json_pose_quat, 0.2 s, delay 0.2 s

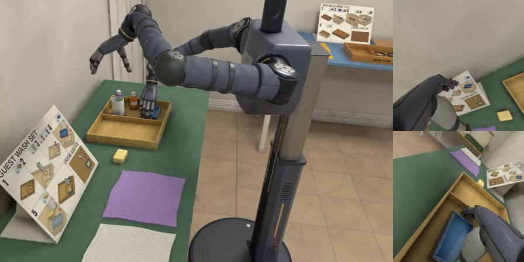R 451 -429 29, 0 -1 -100, 21 98 -1, 96, tips 15 -23 118, 21 114 120, 4 115 120, -13 114 117, -28 111 97. L 588 -33 431, 0 0 -100, -100 0 0, 96, tips 15 12 123, 21 -106 124, 4 -106 125, -13 -107 122, -28 -104 102. Base. Camera 432 1194 975, -11 -83 -54, -99 9 6
{"right": {"position": [0.451, -0.429, 0.029], "rotation": [0.000, 0.103, 0.995, -0.005], "gripper": 0.096, "thumb": [0.015, -0.023, 0.118], "index": [0.021, 0.114, 0.120], "middle": [0.004, 0.115, 0.120], "ring": [-0.013, 0.114, 0.117], "little": [-0.028, 0.111, 0.097]}, "left": {"position": [0.588, -0.033, 0.431], "rotation": [0.000, 0.707, -0.707, 0.000], "gripper": 0.096, "thumb": [0.015, 0.012, 0.123], "index": [0.021, -0.106, 0.124], "middle": [0.004, -0.106, 0.125], "ring": [-0.013, -0.107, 0.122], "little": [-0.028, -0.104, 0.102]}, "base": [0.000, 0.000, 0.000]}

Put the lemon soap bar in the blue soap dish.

{"right": {"position": [0.451, -0.429, 0.036], "thumb": [0.015, -0.020, 0.119], "middle": [0.004, 0.114, 0.121], "ring": [-0.013, 0.115, 0.117]}}
